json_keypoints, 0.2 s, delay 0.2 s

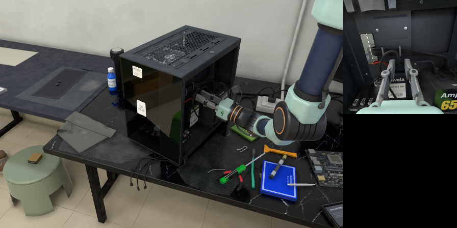R 138 418 218, -16 98 12, 99 17 -3, 23. Base. Camera -587 -169 789, 57 59 -58, 73 -69 1
{"arm": {"points": [157.5, 300.8, 202.8, 116.9, 414.7, 218.4, 159.5, 421.8, 217.1]}, "base": [0.0, 0.0, 0.000]}

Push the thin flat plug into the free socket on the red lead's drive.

{"arm": {"points": [156.7, 305.7, 202.0, 124.4, 421.0, 217.1, 150.3, 425.4, 216.4]}, "base": [0.0, -0.1, 0.000]}
